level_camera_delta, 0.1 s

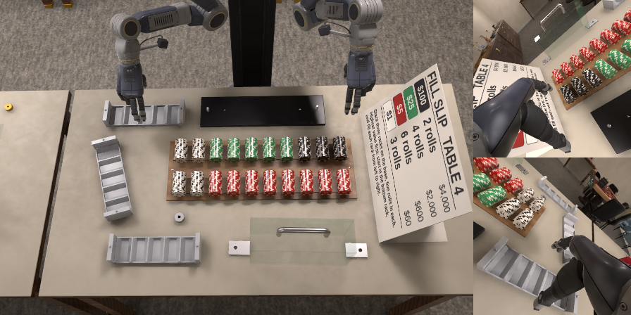R -326 1206 773, 0 100 0, -1 0 -100, 96, tips 15 -12 123, 24 105 124, 6 106 125, -10 40 66, -21 39 60. L 285 1129 741, 0 100 0, 1 0 100, 96, tips 15 12 123, 24 -105 124, 6 -106 125, -10 -40 67, -21 -39 60. Base. Camera 1303, -3 90 43, 100 3 0

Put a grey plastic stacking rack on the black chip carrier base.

R499512502500499500497t500505501i500494501m500495500r500500500l500500500 L500500500t500500500i499500500m500500500r500500500l500500500 B500500500
